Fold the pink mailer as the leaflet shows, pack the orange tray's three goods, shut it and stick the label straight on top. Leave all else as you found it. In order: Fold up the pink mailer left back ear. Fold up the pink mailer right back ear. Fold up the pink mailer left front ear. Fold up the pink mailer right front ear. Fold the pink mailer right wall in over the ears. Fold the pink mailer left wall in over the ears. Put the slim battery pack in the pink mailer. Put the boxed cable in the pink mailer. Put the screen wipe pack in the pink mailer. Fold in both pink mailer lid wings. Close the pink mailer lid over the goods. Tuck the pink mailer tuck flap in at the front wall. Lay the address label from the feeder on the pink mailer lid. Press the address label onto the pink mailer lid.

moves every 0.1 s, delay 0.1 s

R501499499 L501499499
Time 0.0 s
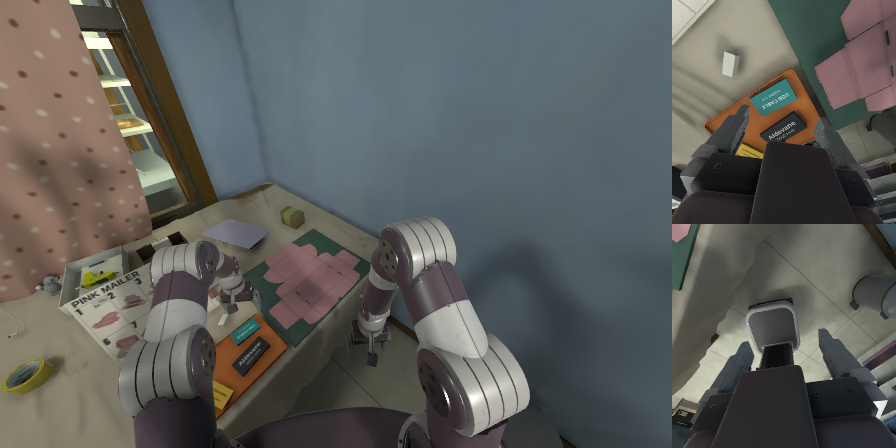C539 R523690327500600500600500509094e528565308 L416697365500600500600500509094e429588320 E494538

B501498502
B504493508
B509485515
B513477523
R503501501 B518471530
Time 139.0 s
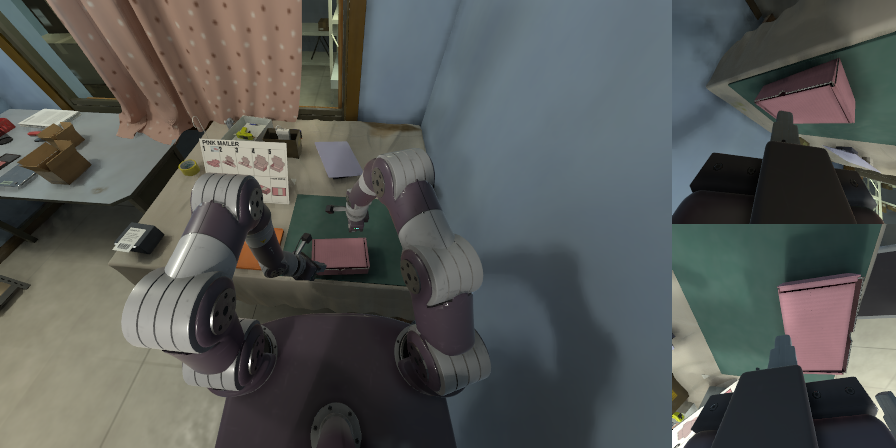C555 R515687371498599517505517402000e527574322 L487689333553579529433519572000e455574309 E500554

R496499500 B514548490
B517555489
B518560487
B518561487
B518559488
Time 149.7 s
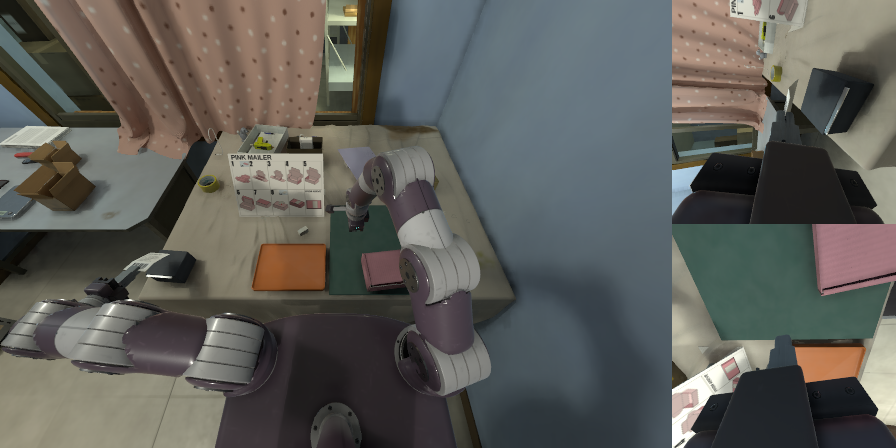C555 R517687371500599517505517402000e528573322 L331682331508534593496594466000e375614270 E500554

B498498501
B494491503
B487481505
B481471508
B475463511
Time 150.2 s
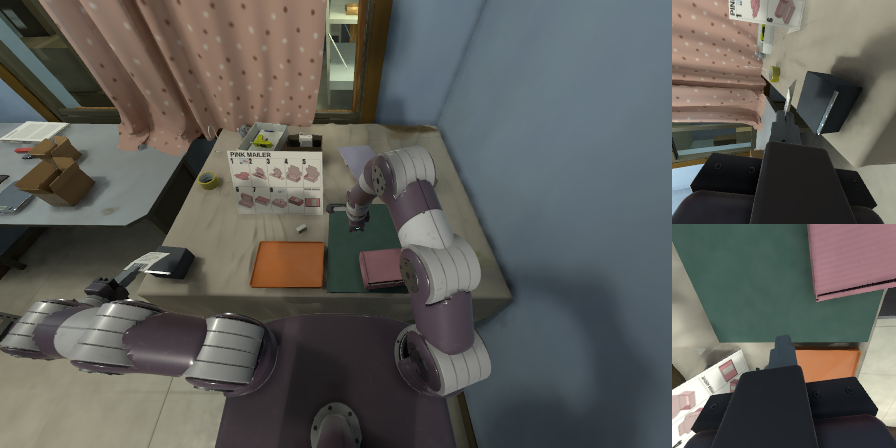C555 R518687370500599517505517402000e530573321 L332683331509535593496594466000e376613269 E500554

B470455513
B467450515
B466448516
B464447516
B465447515
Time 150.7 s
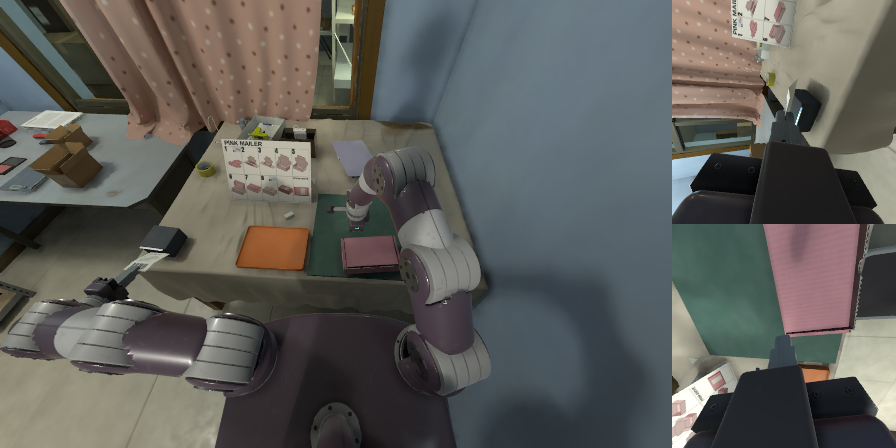C555 R517687371500599517505517402000e526573324 L331682331508534593496594466000e372614273 E500554

B467450515
B470455514
B474461512
B479469509
B485478506
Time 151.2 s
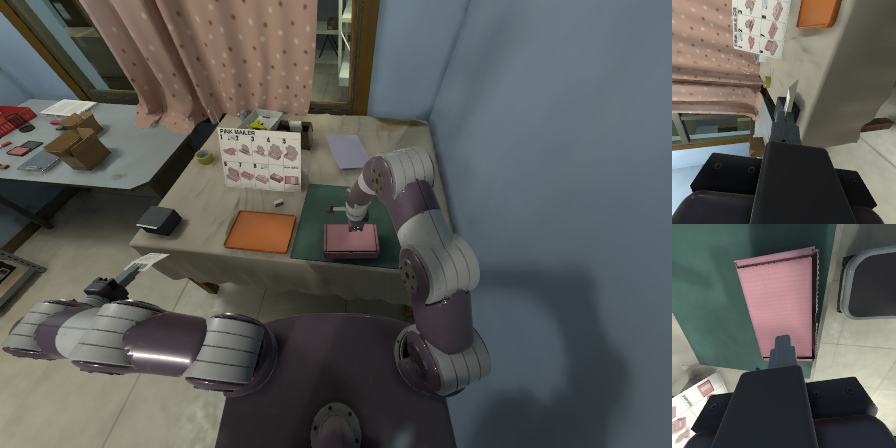C555 R516686371499599517505517402000e526573324 L330682332508534594496594466000e372614273 E500554

B492488503
hold
hold
hold
L502498499
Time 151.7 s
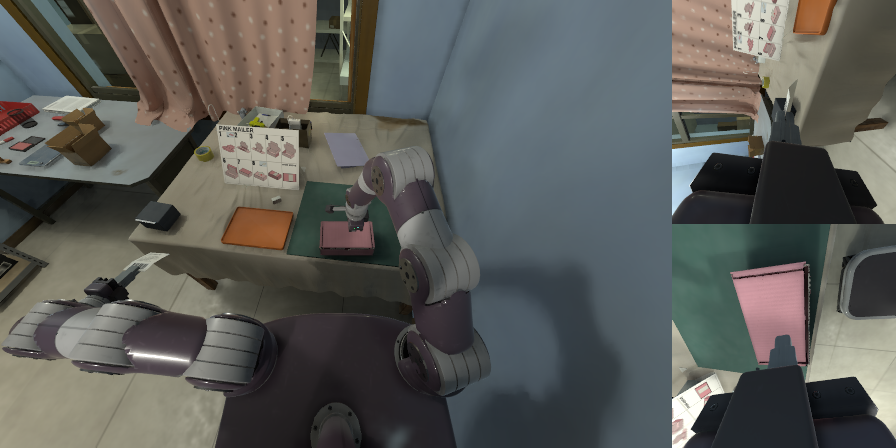C555 R517687370500599517505517402000e529573321 L331683331508535593496594466000e375614270 E500554

hold
hold
hold
hold
hold
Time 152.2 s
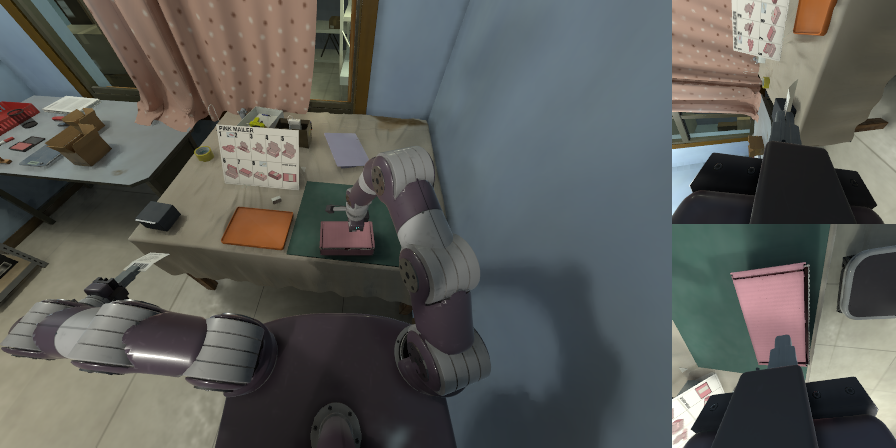C555 R517687371499599517505517402000e528573322 L331682331508534593496594466000e375614270 E500554

hold
R503499502 L524498506
R504499506 L548499513500499500500
R505500508500501500500 L557498516
R505500507 L557498515
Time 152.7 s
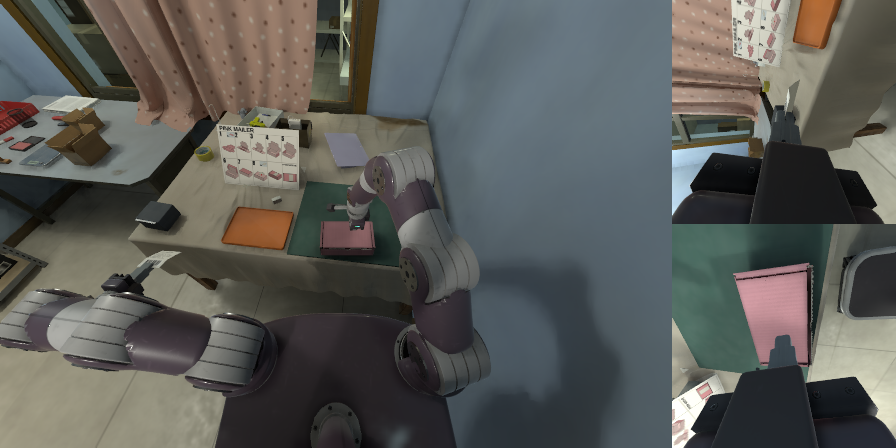C555 R518687373500599517505517402000e529574323 L344682335507534594497594466000e377607273 E500554

R504500506 L556498513500500500500
R503499506501501500500 L556498512
R504499507 L557497514501500499500
R505499507500501500500 L557497516
R505499508 L557499516500500500500
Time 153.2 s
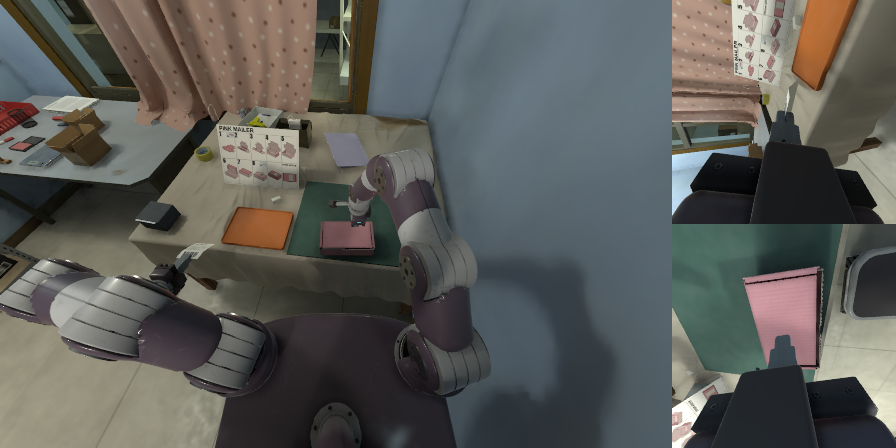C555 R519687377500599517504517402000e530576324 L374682343506534594497594466000e386596281 E500554

R504499507 L556500515500500500500
R504499506501501501500 L555501514
R504499506 L554502513501500500500
R504499506500501500500 L555501512
R505499506 L555500512
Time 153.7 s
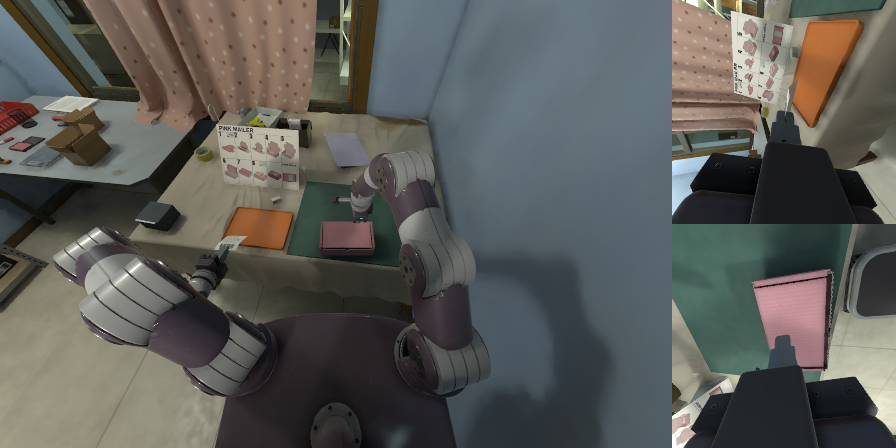C555 R521687381500599517502517401000e531578326 L407683351504534594497594466000e401594298 E500554

R505499506 L555499513500499499500
R504500505 L555498514
R503500505501501500500 L555499514
R503499505 L554500515501500500500
R503499505 L555499515501499500500e570503529
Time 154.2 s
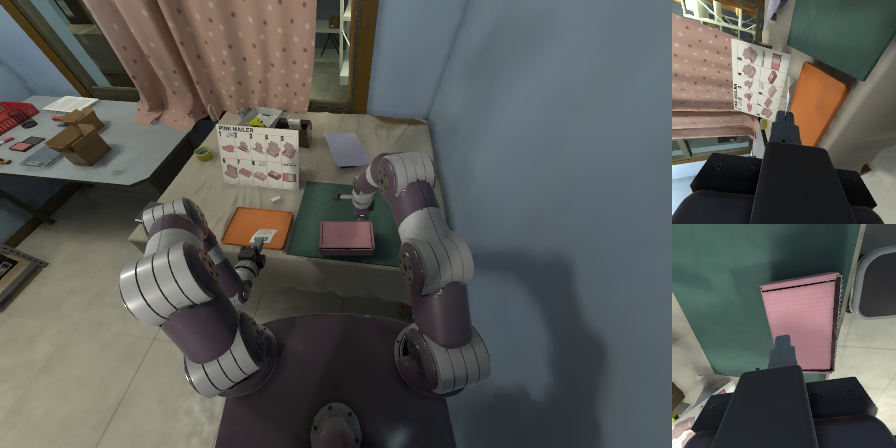C555 R523687384500598517501517402000e532580327 L436683359503534594499594466000e429596316 E500554

R503499504 L555498515e574500521
R503499504500501500500 L556499516500499500500e575498511
R503499504 L556500515e571498501
R502498504 L556500513e566499495
R502498503 L557501512
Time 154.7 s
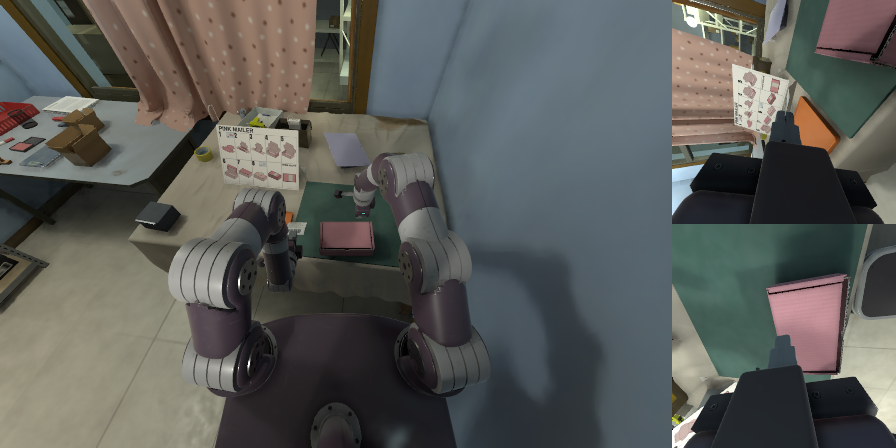C555 R524687387500599517500517401000e532581328 L463683366502534594499594466000e460596321 E500554

R502499503 L556503509500500500500
R502500503500501500500 L556505507
R501499503 L556507506
R501498502 L555508506
R501498502 L554509505
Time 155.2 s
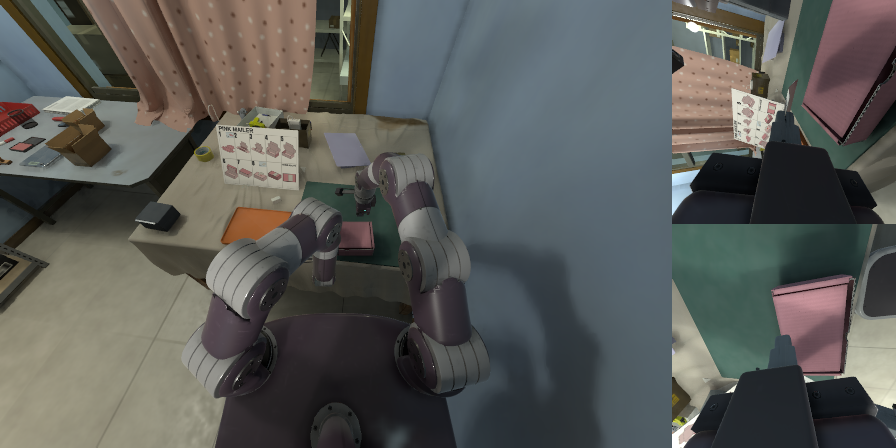C555 R525687389501599517499517401000e533583329 L494686371501534594499594466000e489598313 E500554

R501499502 L550508504
R501499502 L541506504
R501499502 L530504504
L516501502
hold
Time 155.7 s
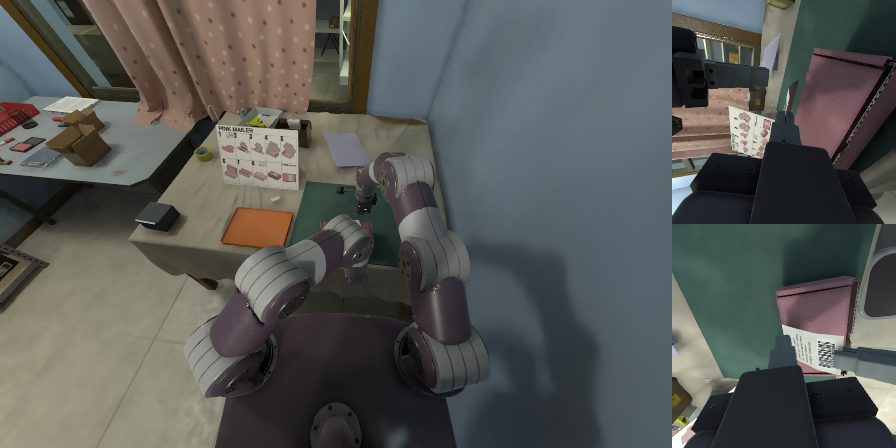C555 R525687391500599517499517401000e533583330 L516691373501534594499594466000e503604307 E500554

hold
hold
L499499499
hold
L498499499
L498500500
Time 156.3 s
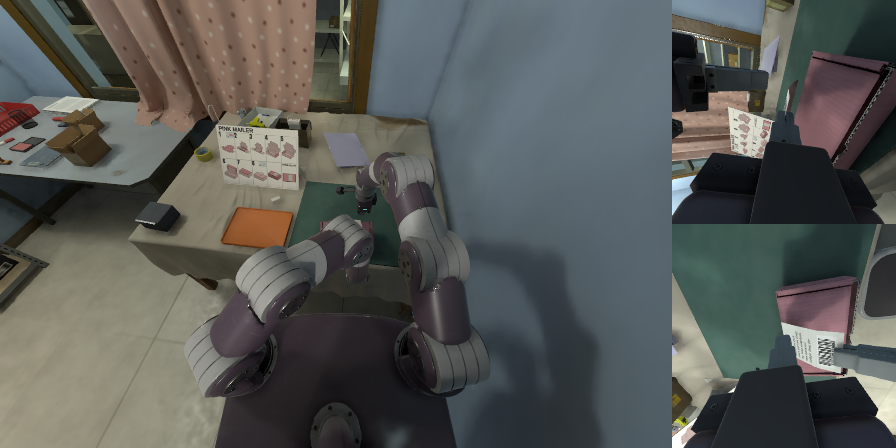C555 R525687391500599517499517401000e533583330 L517690373502534594499594466000e503604307 E500554

L498500500
hold
hold
hold
R491508496499501500500 L499508495
